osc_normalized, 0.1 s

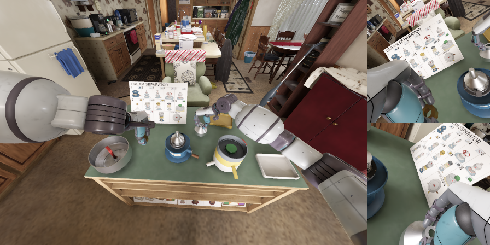R 758 -114 870, 0 1 -100, 64 77 0, 21, tips 22 36 153, 30 75 154, 6 80 154. L 525 171 1039, 0 0 -100, -100 -7 0, 27, tips 21 -31 153, 30 -76 154, 6 -79 155. Base. Head 0 45. Camera 191 0 1459, 71 0 -71, 0 -100 0

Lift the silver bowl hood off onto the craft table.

[0.001, 0.000, -0.024, 0.000, 0.000, 0.000, 0.90, 0.000, 0.000, 0.000, 0.000, 0.000, 0.000, 0.000, 0.000, 0.000, 0.000, 0.000, 0.000, 0.000, 0.000, 0.000, 0.81, 0.000, 0.000, 0.000, 0.000, 0.000, 0.000, 0.000, 0.000, 0.000, 0.000, 0.000, 0.000, 0.000, 0.000]
